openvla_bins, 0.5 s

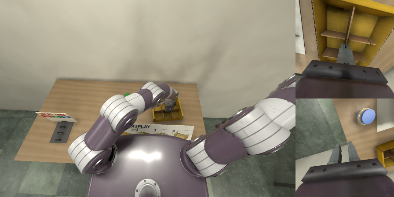R 418 216 738, 0 51 86, -98 -16 9, 24. L 144 86 937, 0 50 86, -9 -86 50, 2. Base. Camera 907, 0 -51 -86

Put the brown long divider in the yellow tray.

128 128 128 128 128 128 66 128 128 128 128 128 128 65 128 128 128
